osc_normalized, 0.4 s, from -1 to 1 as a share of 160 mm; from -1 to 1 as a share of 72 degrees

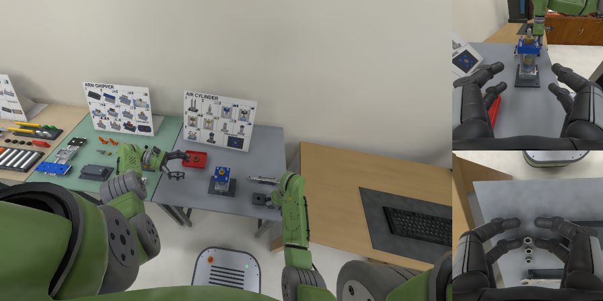R 398 -197 2, 0 0 -100, 0 100 0, 18, tips 18 -17 131, 18 17 131, -18 17 131, -18 -17 131. L 461 258 160, 0 -97 -26, -100 0 0, 72, tips 18 44 147, 18 -44 147, -18 -43 147, -18 44 146. Base. Camera 105 12 825, 58 8 -81, 14 -99 0

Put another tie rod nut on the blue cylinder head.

[0.001, -0.001, -0.010, 0.000, 0.000, 0.000, 0.88, 0.000, 0.035, 0.000, 0.000, -0.034, 0.000, 0.000, -0.032, 0.000, 0.000, 0.038, 0.000, 0.000, 0.000, 0.000, 0.000, 0.000, 0.000, -0.14, 0.000, 0.000, 0.000, 0.000, 0.000, 0.000, 0.000, 0.000, 0.000, 0.000, 0.000, 0.000, 0.000, 0.000, 0.000]
